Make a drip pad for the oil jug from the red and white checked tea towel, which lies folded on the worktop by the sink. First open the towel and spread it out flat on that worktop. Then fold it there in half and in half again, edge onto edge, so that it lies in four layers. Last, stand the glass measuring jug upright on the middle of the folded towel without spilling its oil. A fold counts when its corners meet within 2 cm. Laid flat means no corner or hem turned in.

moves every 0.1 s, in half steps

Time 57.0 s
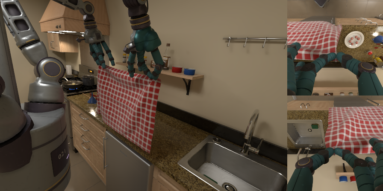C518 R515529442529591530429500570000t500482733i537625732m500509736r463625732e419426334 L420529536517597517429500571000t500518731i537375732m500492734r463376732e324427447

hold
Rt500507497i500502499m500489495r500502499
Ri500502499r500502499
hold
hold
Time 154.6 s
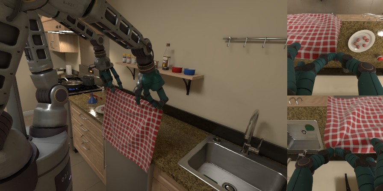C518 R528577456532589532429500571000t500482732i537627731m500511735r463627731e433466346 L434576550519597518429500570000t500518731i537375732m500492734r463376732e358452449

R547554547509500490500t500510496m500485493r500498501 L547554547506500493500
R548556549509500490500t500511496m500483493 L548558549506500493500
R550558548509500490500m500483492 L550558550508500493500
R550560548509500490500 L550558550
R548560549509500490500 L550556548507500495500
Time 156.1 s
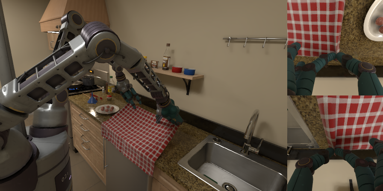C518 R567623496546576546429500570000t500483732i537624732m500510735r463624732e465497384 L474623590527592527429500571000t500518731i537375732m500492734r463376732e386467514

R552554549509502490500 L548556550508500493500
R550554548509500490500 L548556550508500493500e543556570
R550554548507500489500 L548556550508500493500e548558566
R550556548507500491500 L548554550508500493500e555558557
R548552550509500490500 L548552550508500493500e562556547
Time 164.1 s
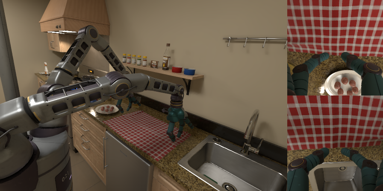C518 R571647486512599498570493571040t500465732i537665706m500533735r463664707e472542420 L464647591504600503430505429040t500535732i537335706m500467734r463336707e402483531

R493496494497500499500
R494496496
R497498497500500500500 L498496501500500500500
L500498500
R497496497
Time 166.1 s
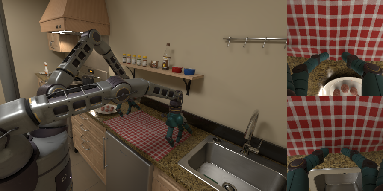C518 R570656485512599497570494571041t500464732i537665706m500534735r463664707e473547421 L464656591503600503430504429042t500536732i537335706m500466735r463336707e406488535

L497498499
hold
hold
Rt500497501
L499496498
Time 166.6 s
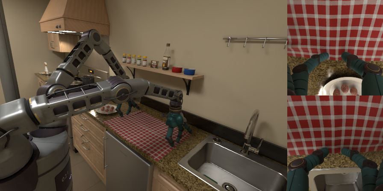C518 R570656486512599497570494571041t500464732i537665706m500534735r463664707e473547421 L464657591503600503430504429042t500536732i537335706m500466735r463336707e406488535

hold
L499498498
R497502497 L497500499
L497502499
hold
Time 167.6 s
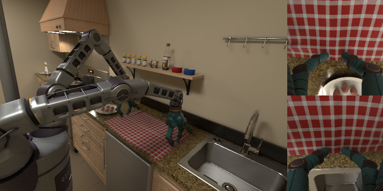C518 R570656486511599497570494571041t500464732i537665706m500534735r463664707e473548421 L464657591503600502430504429042t500536732i537335706m500466735r463336707e406488535

Rt500501501m500496500 Lt500498500m500503500
Rt500505500m500494500 Lt500496500m500505500
hold
Rt500506500m500494500 Lt500496500m500505500
Rt500505500m500494500 Lt500496500m500505500
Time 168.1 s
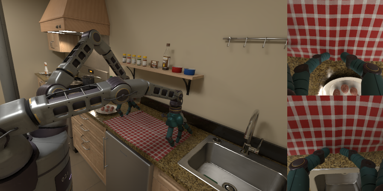C518 R570656485511599496570495571032t500468732i537665706m500528735r463664707e473548421 L464657591503600502430504429033t500533731i537335706m500471734r463336707e406488535

R497502499t500505500m500494500 Lm500505500
Rt500505500m500494500 Lt500497501m500505500
Rt500505500m500494500 Lt500497501m500505500
Rt500505500m500494500 Lt500497501m500505500
Rt500505500m500494500 Lt500496500m500505500
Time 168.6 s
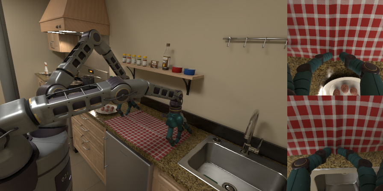C518 R570656485511599496570495571017t500473732i537665706m500519735r463664707e473548421 L464657591503600503430504429021t500528732i537335706m500478735r463336707e406488535

Rt500505500m500494500 Lt500495500m500505500
Rt500505500m500494500 Lt500495500m500505500
Rt500505500m500494500 Lt500496500m500505500
Rt500505500m500494500 Lt500496500m500505500
Rt500505500m500494500 Lt500496501m500505500
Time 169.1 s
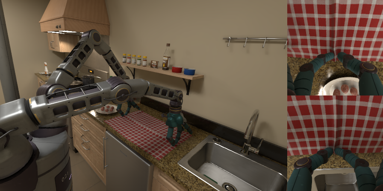C518 R570656485511599496570495571002t500479732i537665706m500510735r463664707e473548421 L464657591503600503430504429008t500522731i537335706m500486735r463336707e406488535

R497502499t500505500m500495500 Lm500505500
Rt500506500 Lt500496501m500505500
Rm500497499 L499502498t500495500m500505500
Rt500504499m500494498 Lt500495500m500505500
Rt500508497i500497503m500488495r500497503 Lt500499500m500501500
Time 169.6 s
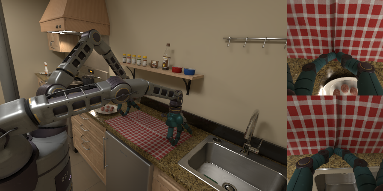C518 R570656485511599496570495571000t500482733i537665706m500508736r463664707e473548421 L464657591503600503430504429000t500517732i537335706m500491735r463336707e406488535

Rt500511495i500491508m500482492r500491507 Lt500495498i500502502m500508496r500503502
R497502499t500513494i500488510m500480490r500488510 Lt500491496i500507506m500514493r500509508
Ri500488509r500486511 Lt500488495i500512510m500519491r500510508
Ri500489509m500481491r500492506 Li500511509m500518492r500510508
Ri500489507r500495503 Li500510508r500510508
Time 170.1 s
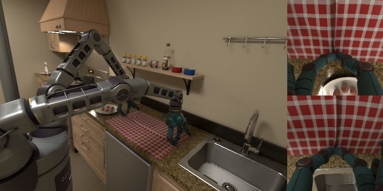C518 R570656485511599496570494571000t500482733i537650718m500508736r463645723e473547421 L464657591503600503430504429000t500517732i537346715m500491735r463346715e406488535

Ri500489507 L497500499i500510507r500510507
Ri500490506r500500499 Li500511507r500511507
Ri500489506r500504498 Li500509506r500511507
Ri500490505 Li500510506r500511506
Ri500492504 Li500510505r500511506
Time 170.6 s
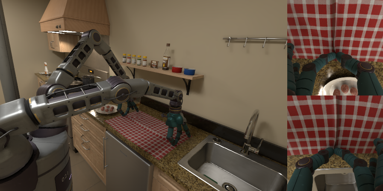C518 R570656485512599496570494571000t500482733i537633728m500508736r463640726e473547421 L464657591503600503430504429000t500517732i537360725m500491735r463362726e406488535

Ri500493503r500501499 Li500506504
Ri500494503r500497501 Li500506503r500508504
Ri500495502r500496502 Li500505502r500507503
Rr500495503 Li500502500
Rr500493504 Li500503501r500503501
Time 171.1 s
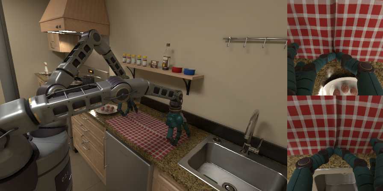C518 R570656485512599497570494571000t500482732i537624732m500507736r463638726e473547421 L464657591503600503430504429000t500517732i537371730m500491735r463374732e406488535

Rr500494503 Li500505502
hold
Rr500497501
Rr500496501
Rr500496502
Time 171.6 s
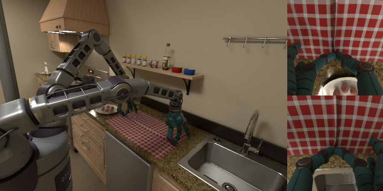C518 R570656485512599497570494571000t500482732i537624732m500507736r463629730e473547421 L464657591503600503430504429000t500517732i537375732m500491735r463375732e406488535

Rr500495502
R497498497 L499498498
R495472493504500500500 L496470495
R492436490509500501500 L491432493
R490402484511500502500 L487400488
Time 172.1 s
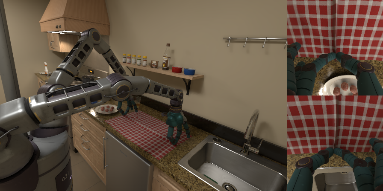C518 R570652485511599499570493571000t500482732i537624732m500507736r463625732e473541419 L464652591503600503430505429000t500517732i537376732m500491735r463376732e404485532

R485392482511500502500 L484392485
R487398481510498503500 L486398486500500500500
R488402485510498505500 L490402489
R486404484508500505500 L486404484
R481404477506502504500 L482404479499502503500
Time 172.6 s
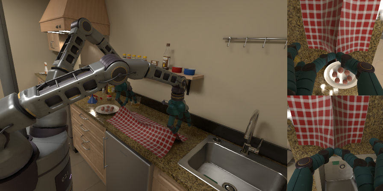C518 R567627482510599508570487571000t500482732i537624732m500507736r463625732e470520408 L460627588504600504430506429000t500517732i537376732m500491735r463376732e394472520

R472406470 L473406472
R468406465501500502500 L467408467
R465408464 L463410464
R465410462 L465410464
R459420458 L458420456
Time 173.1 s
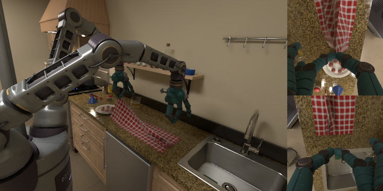C518 R559605474510599510570486570000t500484732i537624732m500506735r463625732e463501398 L453605580504600505429507430000t500517732i537376732m500491735r463376732e382462505

R449434448t500509496m500489493 L451432448
R439458439i500501499m500488493r500501499 L439456439
R432478431t500510496i500502499m500486492 L433478433
R431494427t500509497i500498501m500487494r500498501 L429494428
R431496427t500503499i500489504m500496498r500489504 L429496428e463484439
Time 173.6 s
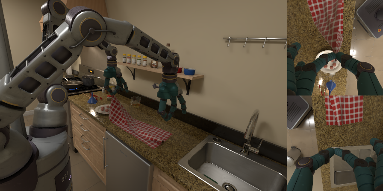C518 R545596460510599510570486570000t500485731i537625732m500507734r463625732e451482383 L439596566504600505429507430000t500517732i537376732m500491735r463376732e369456488

R431496427t500500499i500501500m500499499r500501500 L428496426
R428496426t500500499i500512495r500512495 L429496428
R428496426i500519491r500519491 L429496428
R429498428i500516492r500516491 L430498430
R439518437i500511494m500498499r500511494 L437518438
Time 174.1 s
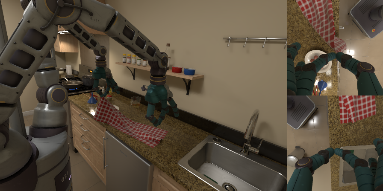C518 R527596442510599510570485570000t500483731i537636726m500508734r463636726e438470367 L421596548505600505429507430000t500517732i537376732m500491735r463376732e357453468

R452546451499500503500i500507496r500507496 L452546450498500501500
R475574473i500504497r500504497 L473574472
R493588494499500503500i500503498r500502498 L493586494500500500500
R515584518502500499500 L515582518502500499500
R532570535506500493500r500502499 L534570534505500496500
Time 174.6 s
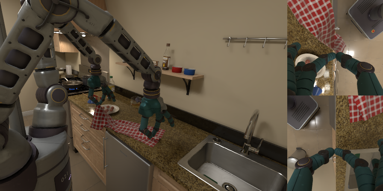C518 R522614437510599511570485570000t500483731i537645722m500509734r463644721e441471366 L416614543506600505429508430000t500517732i537376732m500491735r463376732e359453473

R548552549509500490500 L547552547506500493500
R554540555511500490500 L554540555508500493500
R557536558511500490500t500502500 L558534560510500492500
R558538560510500488500 L560538559512500491500
R557544558510500488500 L557544558510500492500
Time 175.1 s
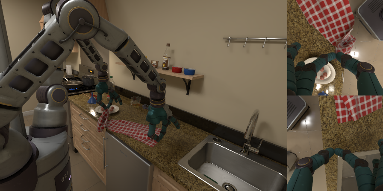C518 R536627451516597517569476569000t500483731i537645721m500509734r463645721e451481376 L430627557510599510430514430000t500517732i537376732m500491735r463376732e372457493

R555548557509500490500 L555546557509500490500
R554550555509500490500 L554548555509500490500
R554550555509500490500 L554548555510500492500
R554550553509500490500 L554550555510500492500
R554550555509500490500 L554550555510500492500
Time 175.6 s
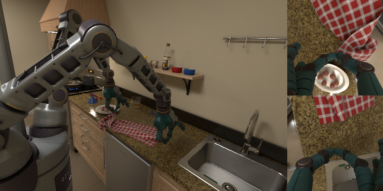C518 R551640466521595522567469567000t500484731i537645721m500509734r463645721e462495386 L445640572514598515431520431000t500517732i537376732m500491735r463376732e385466511

R555548557509500490500 L555546557509500490500
R556542558507500491500 L555542557509500490500
R554534555507500491500 L552534555508500493500
R548526550507500491500 L548526550508500493500
R542518540 L541516542508500493500
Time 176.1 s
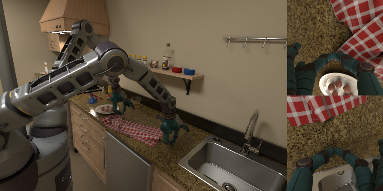C518 R565652480525593526566464566000t500484731i537645721m500509734r463645721e471511396 L459652586519596519432527432000t500517732i537376732m500491735r463376732e396476524

R534510534506500493500 L532512535508500493500
R522504520 L519504523
R509500507m500497498 L507498508
hold
R497492497
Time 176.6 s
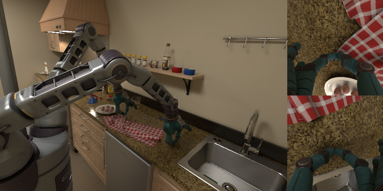C518 R570655485527592528565462565000t500484731i537645721m500509734r463645721e473517398 L464654591522595522433530433000t500517732i537376732m500491735r463376732e400479527

Rm500497499
hold
hold
R500494500
hold
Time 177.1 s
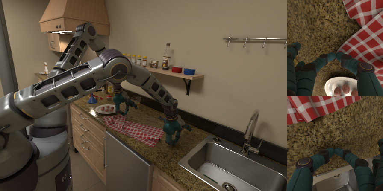C518 R570654485527592528565461565000t500484731i537645721m500509734r463645721e473516398 L464654591522595522433531433000t500517732i537376732m500491735r463376732e400479527

hold
hold
hold
hold
hold
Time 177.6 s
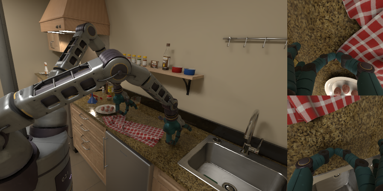C518 R570654485527592528565461565000t500484731i537645721m500509734r463645721e473517398 L464654591522595522433531433000t500517732i537376732m500491735r463376732e400479527

hold
hold
hold
hold
Rm500496499
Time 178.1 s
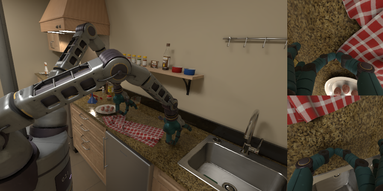C518 R570654485527592528565461565000t500484731i537645721m500509734r463645721e473517398 L464654591522595522433531433000t500517732i537376732m500491735r463376732e400479527

R495488498498502501500i500501499m500497499r500501500
R487462500492506507500t500494500i500507495m500506500r500506496
R479438506486512514500t500485500i500515489m500519500r500514490
R468430512483514517500t500482500i500517487m500524500r500517487
R459442515482516520500t500484500i500513490
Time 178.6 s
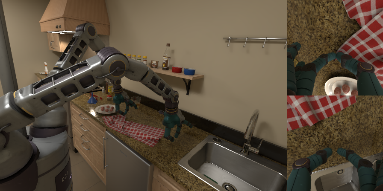C518 R566645486522595520572470563022t500473731i537658712m500524734r463658712e470514403 L463654591522595522433531433000t500517732i537376732m500491735r463376732e400479527

R447458519483518519500
R439470525487518516500
R432478529488518515500
R432480529488518515500
R432482529488520515500
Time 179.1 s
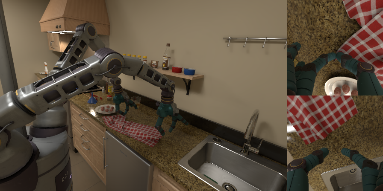C518 R552638492510599507585488552042t500463731i537664707m500533734r463664707e464516415 L463654591522595522433531433000t500517732i537376732m500491735r463376732e400479527

R439486527490516514500
R461488516495510508500
hold
hold
R499498496
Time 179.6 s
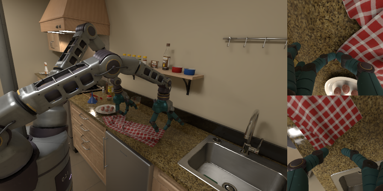C518 R544636495505600502589495545042t500463731i537664707m500533734r463664707e461517420 L464654591522595522433531433000t500517732i537376732m500491735r463376732e400479527

hold
hold
hold
R494496496
hold
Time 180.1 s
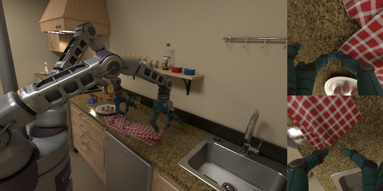C518 R544637496504600502589495545042t500463731i537664707m500533734r463664707e461518420 L463654591522595522433531433000t500517732i537376732m500491735r463376732e400479527

R497496497
hold
hold
hold
hold
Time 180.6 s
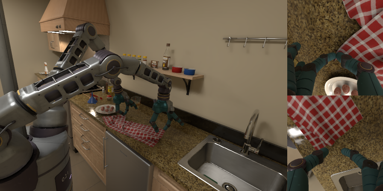C518 R544637495504600502589495545042t500463731i537664707m500533734r463664707e461518420 L464654591522595522433531433000t500517732i537376732m500491735r463376732e400479527

hold
hold
hold
hold
hold
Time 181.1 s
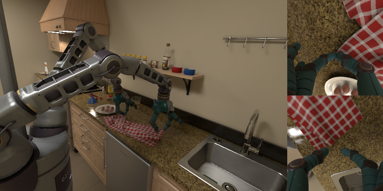C518 R544637495504600502589495545042t500463731i537664707m500533734r463664707e461518420 L464654591522595522433531433000t500517732i537376732m500491735r463376732e400479527

hold
hold
hold
hold
hold
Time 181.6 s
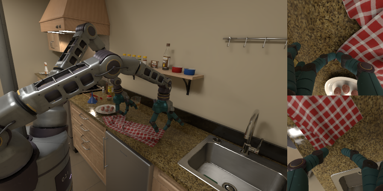C518 R544637495504600502589495545042t500463731i537664707m500533734r463664707e461518420 L464654591522595522433531433000t500517732i537376732m500491735r463376732e400479527

hold
hold
hold
hold
hold
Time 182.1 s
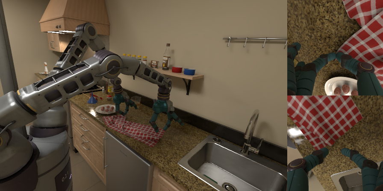C518 R544637495504600502589495545042t500463731i537664707m500533734r463664707e461518420 L464654591522595522433531433000t500517732i537376732m500491735r463376732e400479527

hold
hold
R485504488505494492500
R472512481509490484500
R460516472513488478500
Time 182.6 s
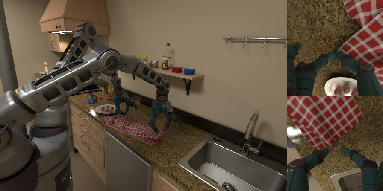C518 R542639494509599505587490548042t500463731i537664707m500533734r463664707e459510417 L464654591522595522433531433000t500517732i537376732m500491735r463376732e400479527

R455516472516486475500
R454522468516486473500
R458534473513488478500
R469546479508492486500
R485550488502496495500
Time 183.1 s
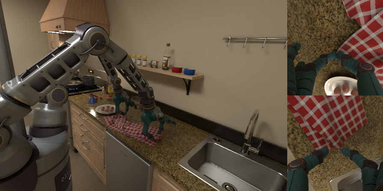C518 R533647489528594520577466554042t500463731i537664707m500533734r463664707e449494410 L463654591522595522433531433000t500517732i537376732m500491735r463376732e400479527

R495546493
R497526497
hold
Rt500500501
hold
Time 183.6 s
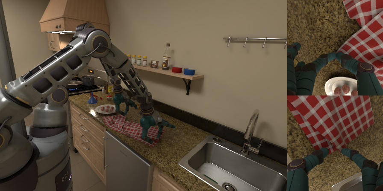C518 R532653488528594519577466555042t500463731i537664707m500533734r463664707e450496413 L464654591522595522433531433000t500517732i537376732m500491735r463376732e400479527

hold
hold
hold
hold
hold
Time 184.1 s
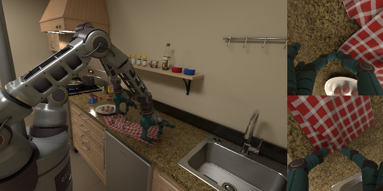C518 R532653488528594519577466555042t500463732i537664707m500533734r463664707e450496413 L464654591522595522433531433000t500517732i537376732m500491735r463376732e400479527

hold
R499498498
hold
R499500498
R497500497
